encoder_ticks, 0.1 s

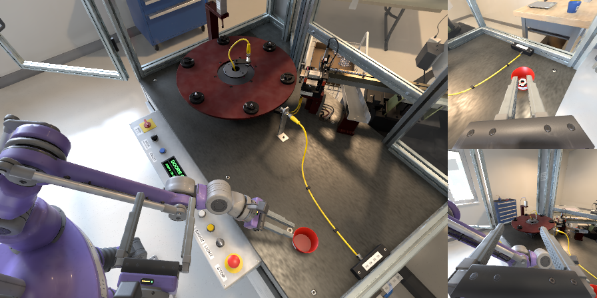R joints 39 -24 99 90 93 92, 337 -158 430, 59 80 -7, 79 -59 -14, 80. L joints -32 40 125 26 30 145, 586 -284 110, 56 -64 -52, -75 -66 0, 18. Torso joints 297. Camera 353 -355 849, 26 47 -84, 83 -55 -4
2496,1775,3175,3075,3104,3099,80,1683,2499,3467,2343,2386,3694,18,297

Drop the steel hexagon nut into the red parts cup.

2496,1776,3176,3075,3105,3099,80,1678,2533,3451,2333,2383,3705,0,297
